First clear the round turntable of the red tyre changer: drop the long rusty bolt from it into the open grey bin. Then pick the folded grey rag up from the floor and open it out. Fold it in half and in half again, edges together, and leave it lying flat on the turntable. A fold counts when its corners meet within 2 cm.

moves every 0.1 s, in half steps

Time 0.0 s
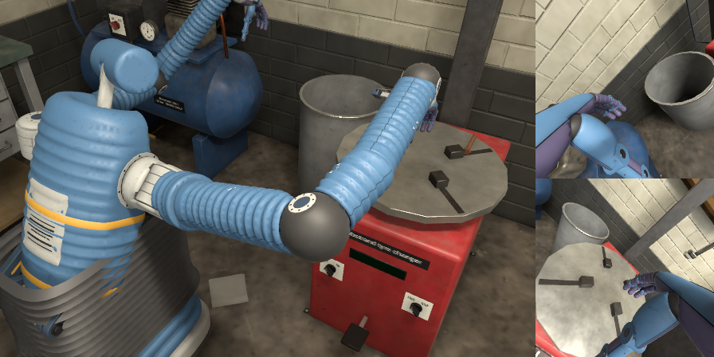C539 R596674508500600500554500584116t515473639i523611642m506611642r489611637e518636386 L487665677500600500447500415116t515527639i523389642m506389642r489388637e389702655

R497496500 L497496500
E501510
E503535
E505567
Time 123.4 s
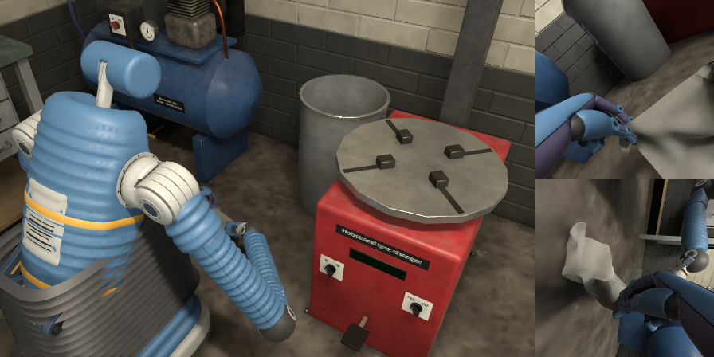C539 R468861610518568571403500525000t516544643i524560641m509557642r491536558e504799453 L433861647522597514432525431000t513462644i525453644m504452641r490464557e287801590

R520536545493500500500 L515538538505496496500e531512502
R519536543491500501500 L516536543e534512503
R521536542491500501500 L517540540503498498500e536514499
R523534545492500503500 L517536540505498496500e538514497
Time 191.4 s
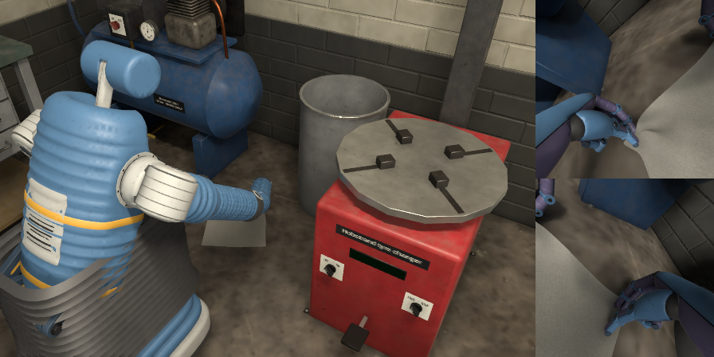C539 R488891683500600494499506600028t516516644i523559642m506560642r491531571e480777557 L426892685500600494498494400002t514466644i523451641m507447642r491466561e330809591

Rt499496499 Lr500501504
Rt499498499 Li500500501m500503500r500501503
Rt498499499 Lr500501503
Rt498500499i500503502
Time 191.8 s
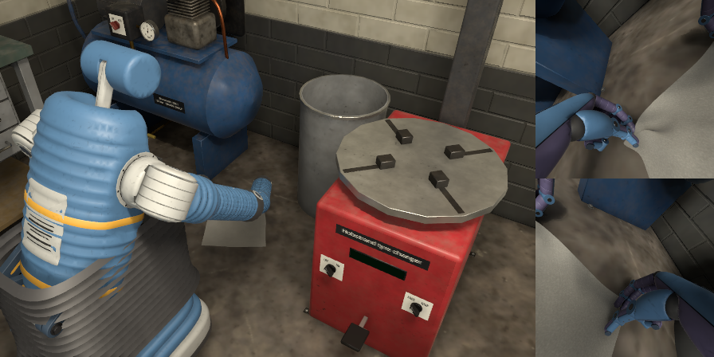C539 R488891683500600494499506600028t516517644i524560642m506560642r491531571e480777557 L426892685500600494498494400003t514466644i523450642m507448643r491468566e330809591

R500508490t498501499 L499508496t502491500i499504499m499507498
R500504490499500498500t498502499 L499504496t503477497i498510495m499513494r500499499
R501498492t498502499 Lt504461492i496516492m499519490r500499497
R501492492t498501499i501502501 L499502496t505455489i496518490m499521488r500499496
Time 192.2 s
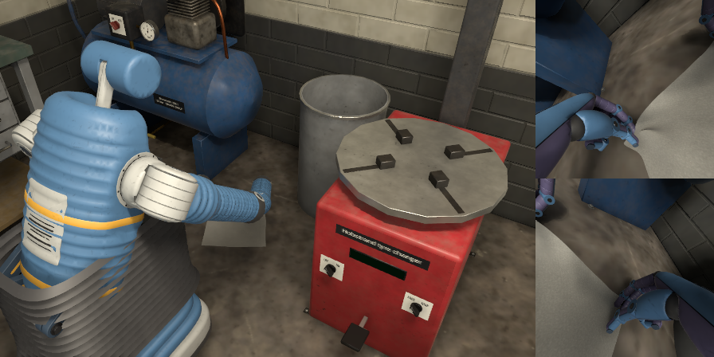C539 R488891682501600494499506600024t515522644i524561643m506560642r491531571e482778556 L426892685500600494498494400001t514466644i523452642m508448643r491467566e330809591

R501488492t500500499
Rt501500500 L499502498r500499497
Ri500498499 Li494515493m502522488r500499497
Lr500499497
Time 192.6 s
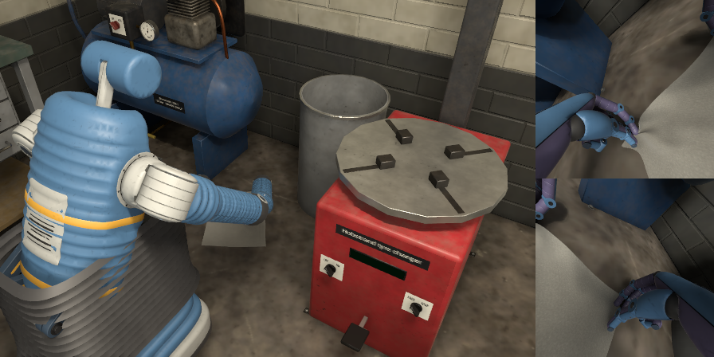C539 R488890681501600494499506600023t515524644i524562643m506560642r491531571e484778554 L426892685500600493498493400000t510465643i525455640m501448643r491466561e330809591

Ri499498499 Lr500499497
Li495515492
Lr500498498
R497500500
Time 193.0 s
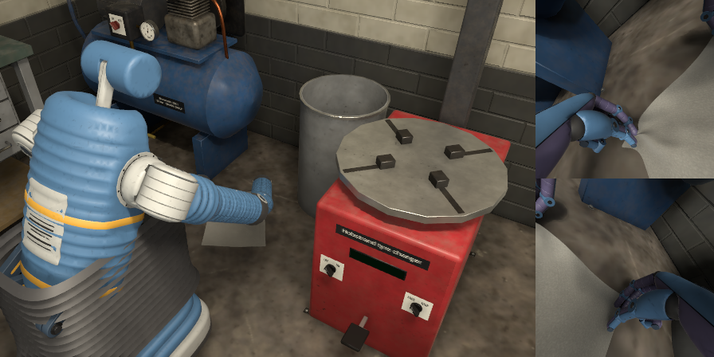C539 R488890681501600494499506600022t515523644i524560642m506560642r491531571e484778554 L426892685500600493498493400000t510464643i523454641m502449642r491465558e330809591

R497502500
Li496516491
hold
hold
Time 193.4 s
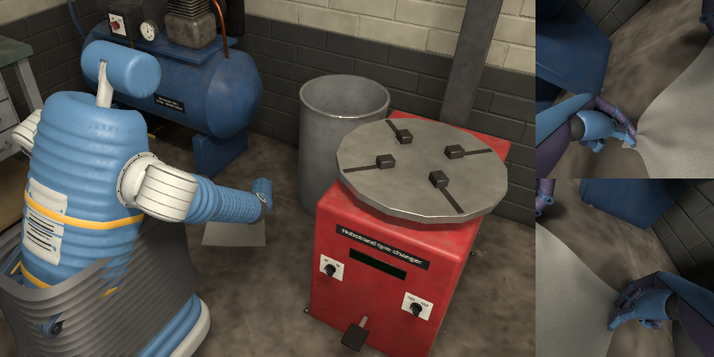C539 R488890682501600493499507600022t515523644i524560642m506560642r491531571e483778555 L426892685500600493498493400000t509464643i519454641m501449642r491464558e330809591

hold
L496504498498500501500
Rt500498500i500501500m500501500
R499496498497500500500t500495500i500504500m500504500
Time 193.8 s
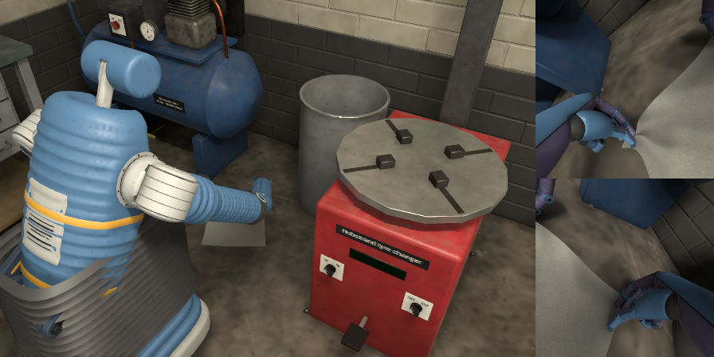C539 R488890681501600493499507600023t515523644i523561642m506561642r491531571e483778555 L426892685500600493498493400000t509464643i519454641m501449642r491464558e330809591

R497496500496500501500t500491500i500508500m500508500 L496502498
Rt500492500
hold
hold
hold
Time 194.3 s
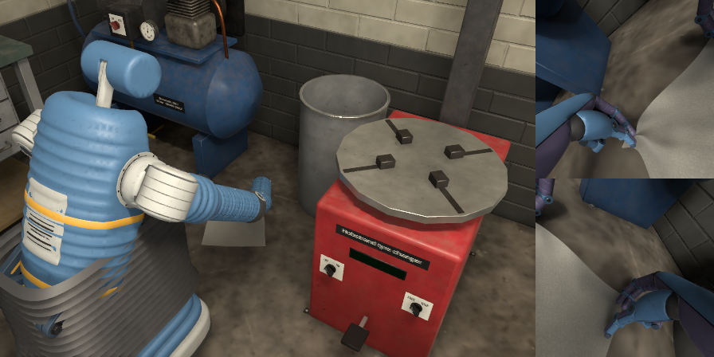C539 R487890682500600491499509600040t515514644i524568642m506569642r491531571e483777556 L426892685500600493498493400000t509464643i519454641m501449642r491464558e330809591

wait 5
R502494499
hold
hold
hold
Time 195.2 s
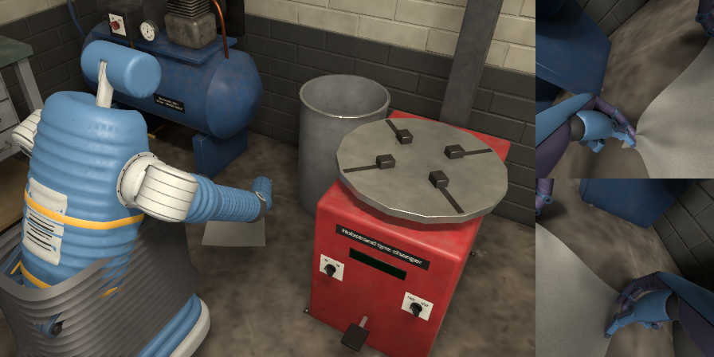C539 R488890681500600491499509600040t515514644i524568642m506569642r491531571e483777556 L426892685500600493498493400000t509464643i519454641m501449642r491464558e330809591

R490500510502492499500
R483504517503484500500e462480540
R488504514503486500500e464478539
R500506503e476486525
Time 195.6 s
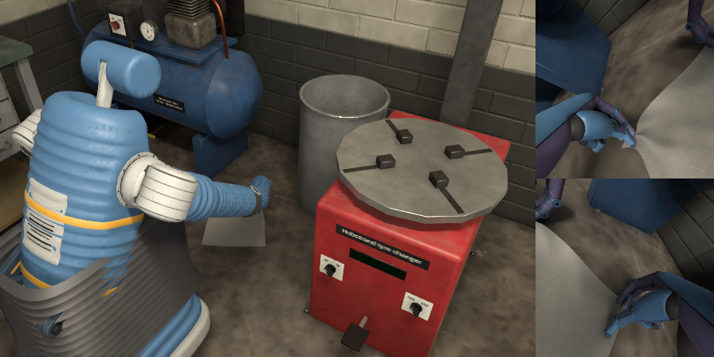C539 R486891684501600493492507599039t515514644i524568642m506568642r491531571e478774561 L426892685500600493498493400000t509464643i519454641m501449642r491464558e330809591

R500506497i500501500e479490518
R499508496e477494516
R501508494i500503501m500502501e481498511
Ri501504502m500503501e487502507
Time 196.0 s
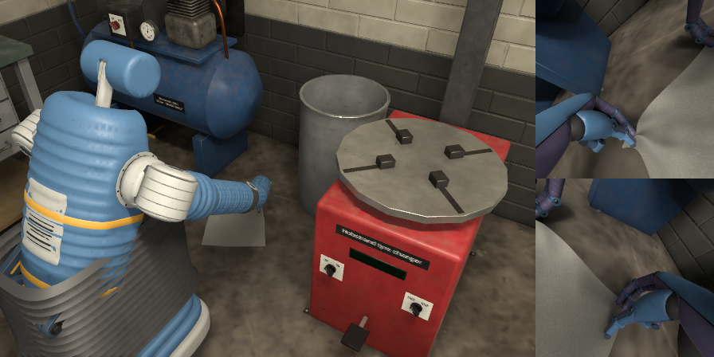C539 R486892685501600494491506599039t515512644i523566641m506567641r491531571e476772564 L426892685500600493498493400000t509464643i519454641m501449642r491464558e330809591

Ri501505502
Rt500502500i501506502m500504502 L497502500
Ri501507503m500505502
Rt500503500
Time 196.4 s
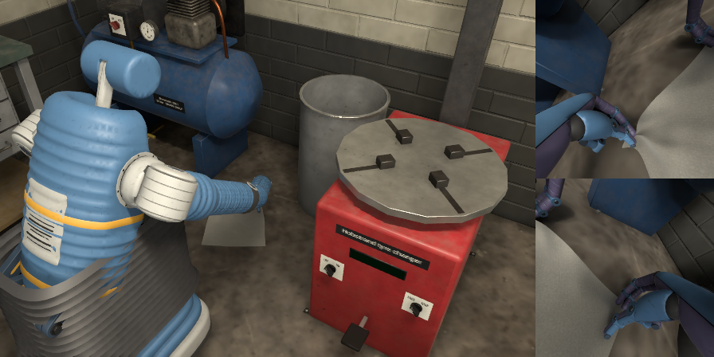C539 R486892685501600494491506599038t515513644i524566641m506567641r491531571e476773563 L426892685500600493498493400000t509464643i519454641m501449642r491464558e330809591

Ri501508503m500506502
Rt502518500
Rt505537499
Rt505537498
Rt505534497
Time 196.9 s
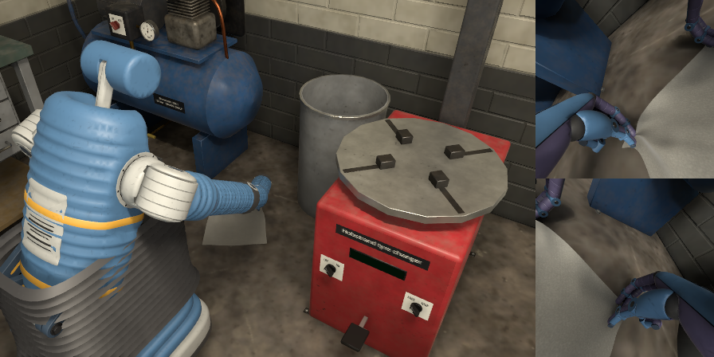C539 R486891685501600494491506599021t517533645i524568642m506570642r491531571e477773563 L426892685500600493498493400000t509464643i519454641m501449642r491464558e330809591

hold
Rt503523496i500505502
hold
hold
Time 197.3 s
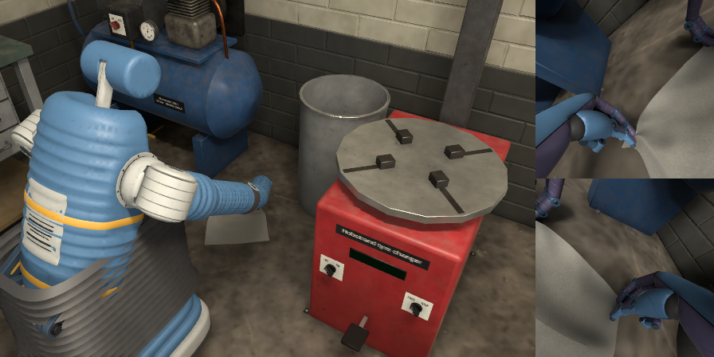C539 R486891685501600494491506599015t519541644i524571642m506571642r491531571e477773563 L426892685500600493498493400000t509464643i519454641m501449642r491464558e330809591

hold
hold
hold
hold
hold
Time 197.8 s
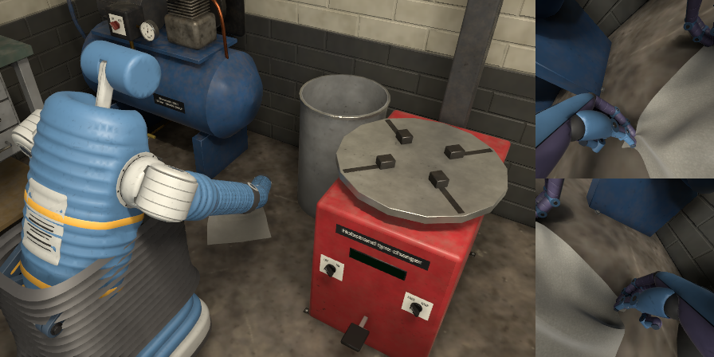C539 R486891685501600495491505599000t521557641i523569642m506570642r491531571e477773563 L426892685500600493498493400000t509464643i519454641m501449642r491464558e330809591

R499506491 L497500500
R499502491 L496496501
R499496491 L496490501
R497488490e521498492 L497482500
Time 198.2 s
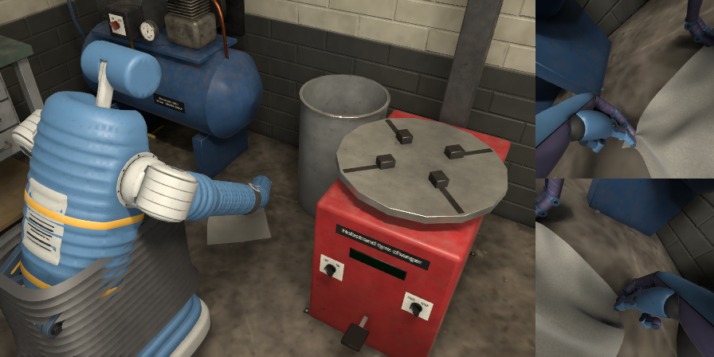C539 R486891685501600494491506599000t521557641i523570643m506572643r491531571e479773562 L426891685500600493498493400000t509464643i519453641m502449642r491464558e329809591

R497480490e535496487 L499476496i500517491
R497470490 L501470492
R495466486 L501470484
R498466484 L500472483
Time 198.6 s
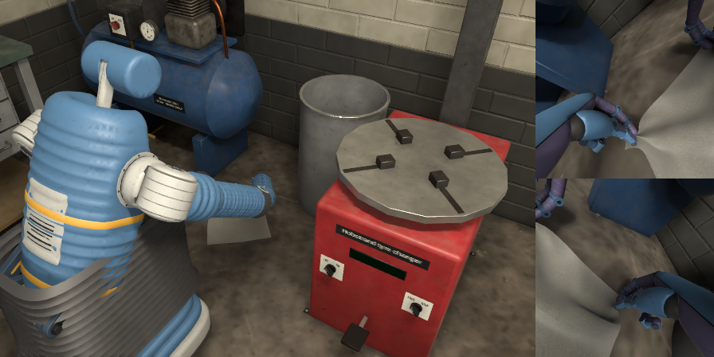C539 R485886683502600493491507599000t521558641i524574644m506572643r491531571e489773557 L426886683500600493498493400000t512462644i522453641m502452642r491464558e327809590

R500478490 L499482488t507458488
R498492494 L499492496
hold
Lt507457489i496518491m503519489
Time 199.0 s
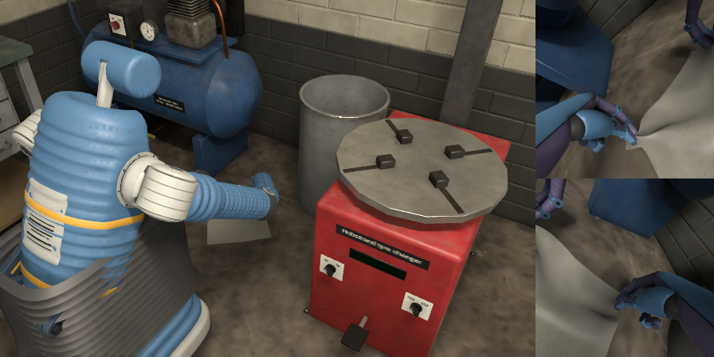C539 R485884682501600493491507599000t521558641i524574644m506572643r491531571e492773554 L426884682500600493498493400000t512462643i522453641m502452642r491464558e326809590

hold
Li497519491
R499498498 Lt507458488
L499500498
hold
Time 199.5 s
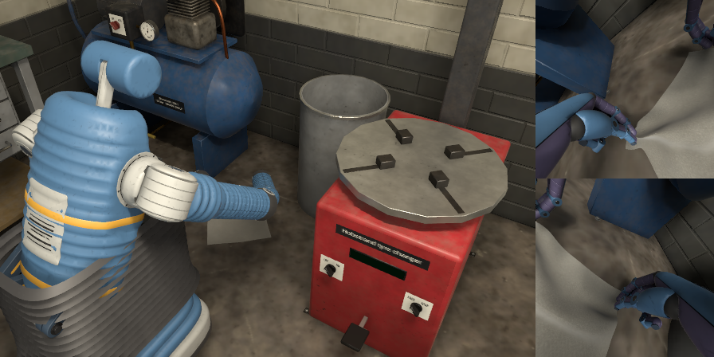C539 R485884682501600493491507599000t521558641i524574644m506572643r491531571e492773554 L426884682500600493498493400000t511461643i519453642m504451642r491464558e326809590

Li499519490
L502498499
hold
R499498498
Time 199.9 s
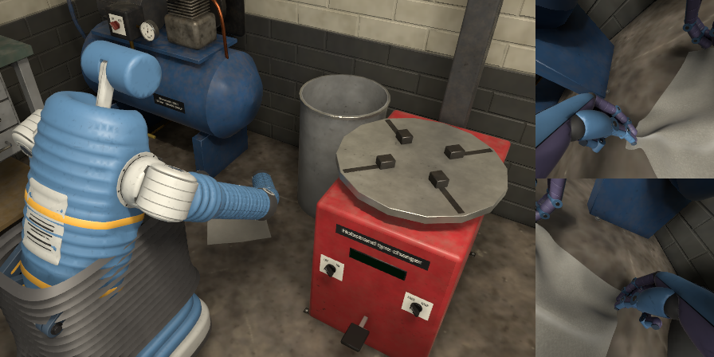C539 R485884682501600493491507599000t521558641i524574644m506572643r491531571e492773554 L426884682500600493498493400000t512462643i521453642m505451643r491464558e327809589

hold
R500494497t494465503i500485498m500487499 L498488497
R504486495500500503500t494462503i500489498m500490499 L495474494502502499500
R506474491499502506500t495464502i499495498m500496499 L495454486504504499500
R507466490500502507500t498481500i500506500m500506500 L495438479504506499500e466498497
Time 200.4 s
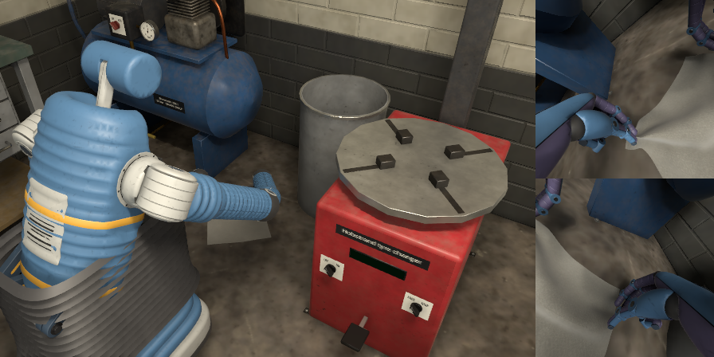C539 R486881681499600493491507599024t515524644i524563642m506563642r491531571e495773553 L426879681500600494496494400000t512462643i521453642m505451643r491464558e324810589

R509462489500502507500t499486499i500510500m500510500 L492428476503508500500
R509460489499502508500t500490499i500508500m500508500 L492424479503508500500
R512460489499502508500 L494424475504508499500
R510458490500502510500 L490424473506508501500
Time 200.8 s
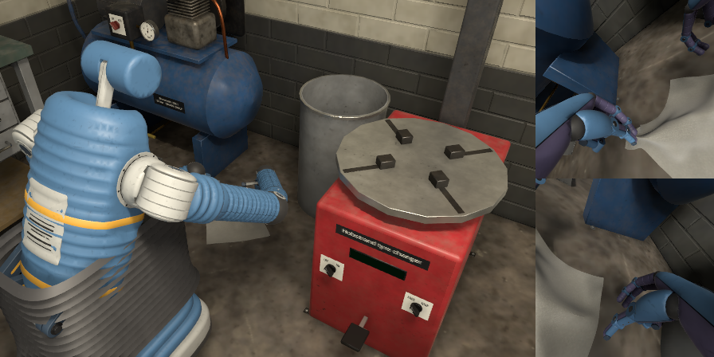C539 R487874679494600493493507599048t515511644i524573642m506573642r491531571e502772548 L424864676500600497491497400000t512462643i521453642m505451643r491464558e316809588

R509460489499504508500t500498500 L489424471504508502500e467494502
R507464490499504508500 L493422470503508500500e469492505
R506470491 L493424470503506500500e474494504
R503478490499500506500 L495428469504506502500
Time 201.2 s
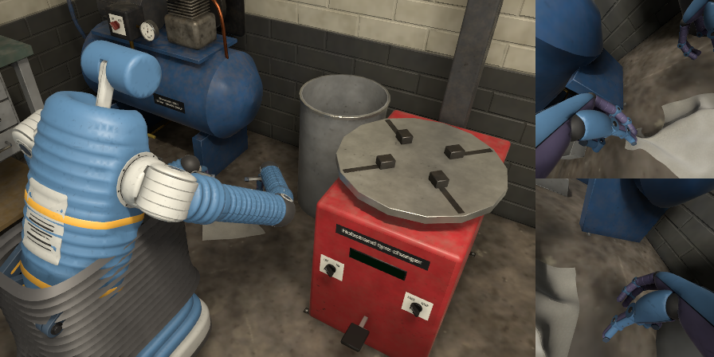C539 R489867677489599493494507600050t515509644i524574642m506574642r491531571e508770544 L422849670500600500485500401000t512462643i521453641m505451642r491464558e309808589

R504486492 L495430469504506505500
L492430469504508505500
L492430469504508505500
L493428466504506505500e485492511
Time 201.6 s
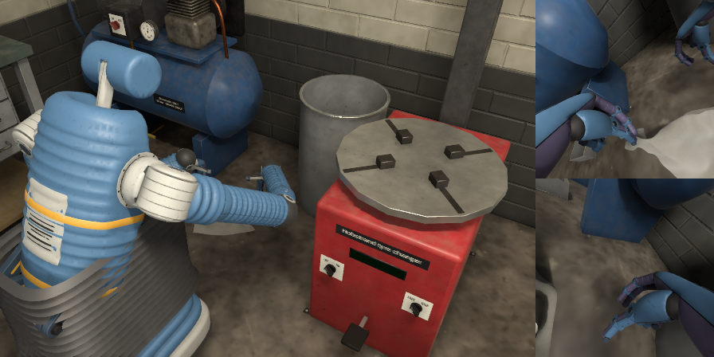C539 R489865676487599492494507600050t515509644i524574642m506574642r491531571e509770543 L420835664497600504480503402000t512462643i521453641m505451642r491464558e306807589

L494424465504506505500e488490514
L493426463504508505500e491492511
L495428462502508503500e495494511
L495430462502506503500e498494511
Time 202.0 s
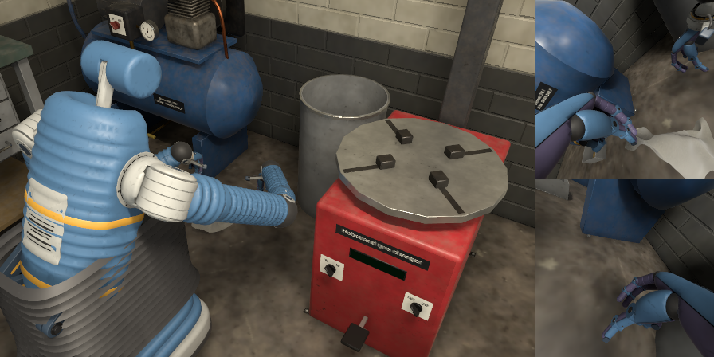C539 R489866676487599492494507600050t515509644i524574642m506574642r491531571e509770543 L419820656495600507475505403000t512462643i521453641m505451642r491464558e303805591

L493428463504506505500e501494514
L492428461504508505500e501494514
L491430460504508505500e501494514
L490428463504506505500e503492518
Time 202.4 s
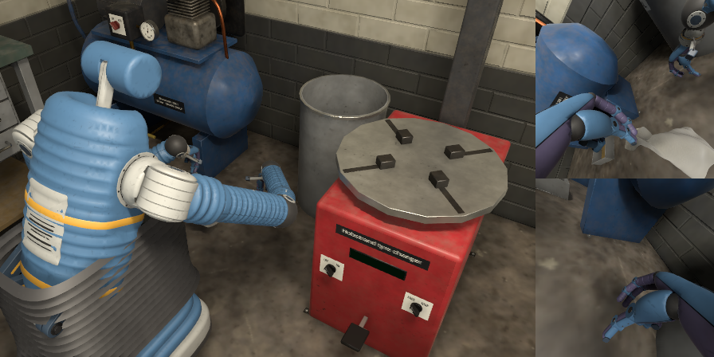C539 R489866676487599492494507600050t515509644i524574642m506574642r491531571e509771543 L417805649493599510470507405000t511462643i521453641m505451642r491464558e303804594

L489430468504506505500e507490520
L491440474502506503500e509492519
L495452479502504503500m500521488e510494517
L497462485
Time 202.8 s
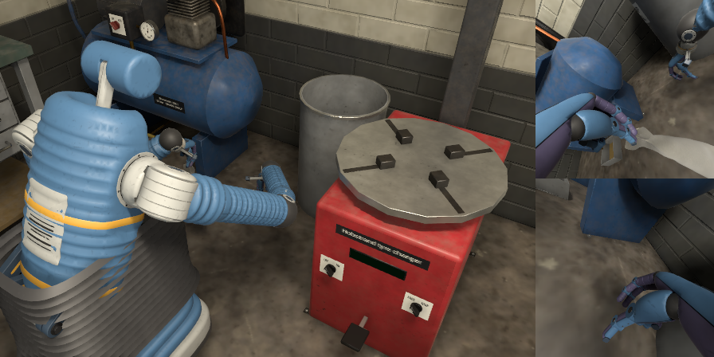C539 R489866676487599492494507600050t515509644i524574642m506574642r491531571e509770543 L415793643491599513467509406000t511462643i521453642m505451642r491464558e304803598

L499474491501502502500
L499488496
hold
hold
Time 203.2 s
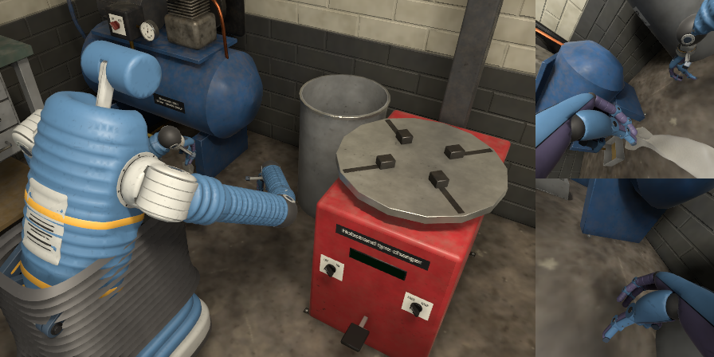C539 R489866676487599492494507600050t515509644i524574642m506574642r491531571e509770543 L414790642490599513466509406000t511462643i521453642m504451642r491464558e305802599

hold
hold
hold
R500494500 L500494497
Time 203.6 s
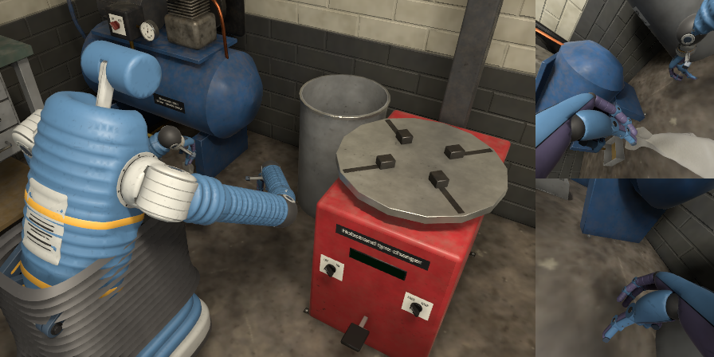C539 R489866676487599492494507600050t515509644i524574642m506574642r491531571e509770543 L414790642490599513466509406000t511462643i521453642m504451642r491464558e305802599

hold
hold
hold
hold
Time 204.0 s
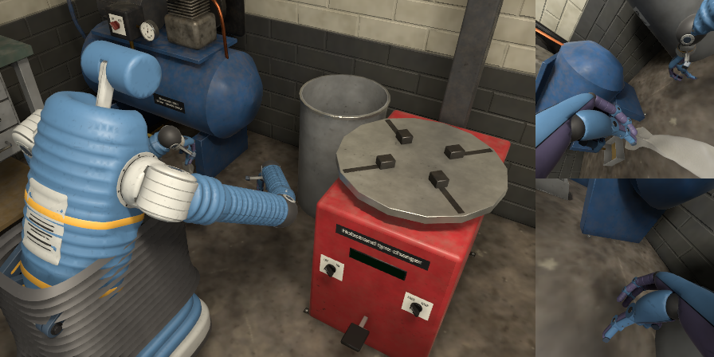C539 R489865676487599492494507600050t515509644i524574642m506574642r491531571e509770543 L414790642490599513466509406000t511462643i521453642m504451642r491464558e305802599

R500496500
hold
hold
hold
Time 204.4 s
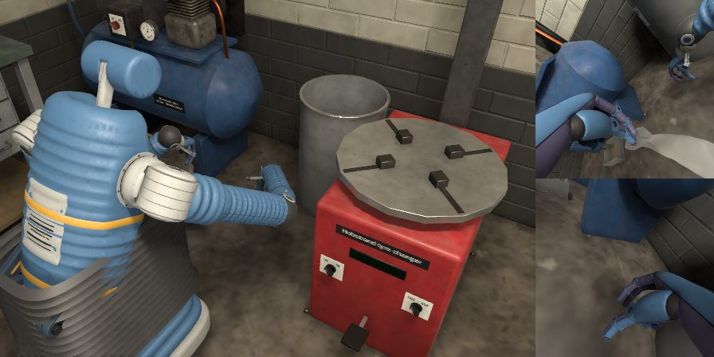C539 R489865676487599492494507600050t515509644i524574642m506574642r491531571e509770543 L414790642490599513466509406000t511462643i521453642m504451642r491464558e305802599

hold
hold
hold
hold
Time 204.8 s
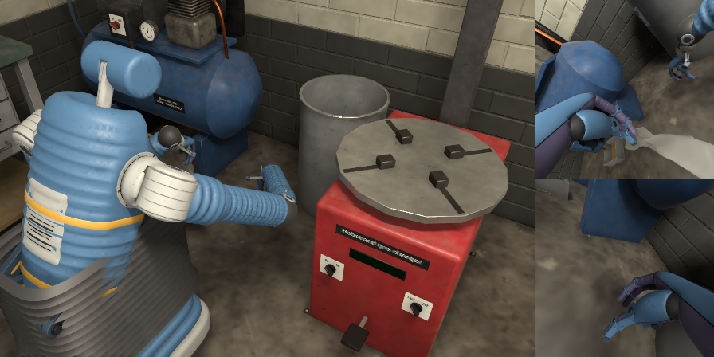C539 R489865676487599492494507600050t515509644i524574642m506574642r491531571e509770543 L414790642490599513466509406000t511462643i521453642m504451642r491464558e305802599

hold
hold
hold
hold
